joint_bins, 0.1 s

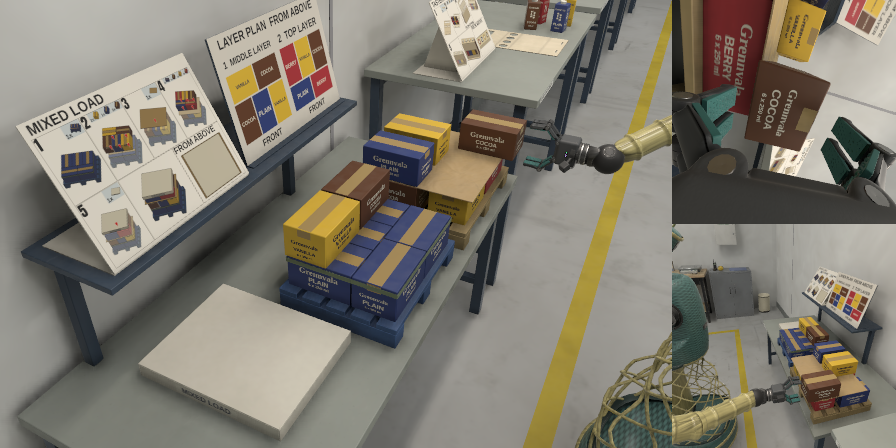R joints 54 71 90 118 -53 46 34, 745 -319 202, 97 23 -1, 1 0 100, 112. Torso joints 608. Base. Camera 65 1311 1040, 55 -61 -56, -74 -67 0

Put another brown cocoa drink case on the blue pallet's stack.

128 127 128 127 128 127 128 255 128 128 128 128
